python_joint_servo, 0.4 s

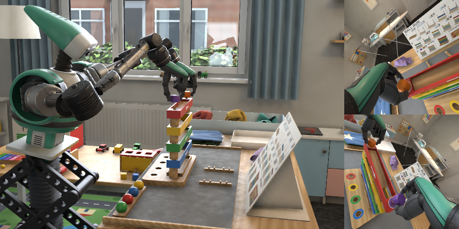R joints 104 42 -61 102 82 -87 24, 526 -95 335, 0 0 -100, 82 57 0, 18, tips 15 23 124, 15 68 125, 7 45 63, -10 43 56, -22 42 51. L joints 133 56 -99 110 81 -81 60, 536 184 313, 0 0 -100, -100 -9 0, 19, tips 15 -23 124, 16 -68 125, 7 -45 74, -10 -42 65, -21 -40 60. Torso joints 186. Base. Camera 731 -1541 549, -14 97 -19, 99 15 1
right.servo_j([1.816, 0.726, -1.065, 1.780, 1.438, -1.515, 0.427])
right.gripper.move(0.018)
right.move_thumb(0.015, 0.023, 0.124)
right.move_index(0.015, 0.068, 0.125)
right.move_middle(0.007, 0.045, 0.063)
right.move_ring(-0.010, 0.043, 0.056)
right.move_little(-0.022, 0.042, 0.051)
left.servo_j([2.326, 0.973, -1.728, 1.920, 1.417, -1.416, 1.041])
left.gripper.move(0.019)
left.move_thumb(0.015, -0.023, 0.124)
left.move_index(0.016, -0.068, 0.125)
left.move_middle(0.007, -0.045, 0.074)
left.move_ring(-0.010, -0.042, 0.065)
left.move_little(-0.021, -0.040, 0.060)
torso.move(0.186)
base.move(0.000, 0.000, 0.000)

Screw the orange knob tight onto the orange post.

right.gripper.move(0.003)
right.move_thumb(0.016, 0.031, 0.122)
right.move_index(0.016, 0.059, 0.123)
left.gripper.move(0.000)
left.move_thumb(0.005, -0.038, 0.123)
left.move_index(0.026, -0.055, 0.123)
left.move_middle(0.006, -0.044, 0.073)
